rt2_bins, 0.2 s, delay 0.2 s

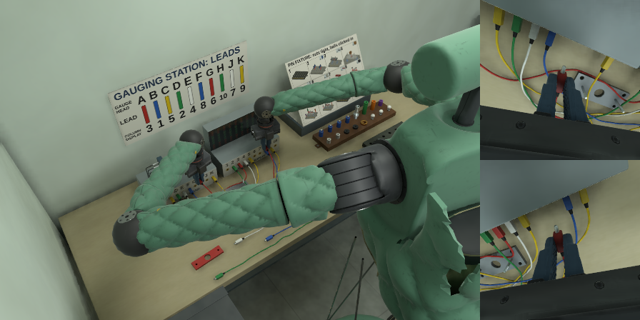R 730 228 119, -1 -1 -100, 11 -99 0, 11. L 638 538 121, -1 -1 -100, 43 -90 0, 11. Base. Camera -453 634 1332, 68 -17 -72, -29 -96 -5

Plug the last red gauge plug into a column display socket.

0 129 131 110 128 129 133 255 129 129 110 128 128 123 255 128 128 128
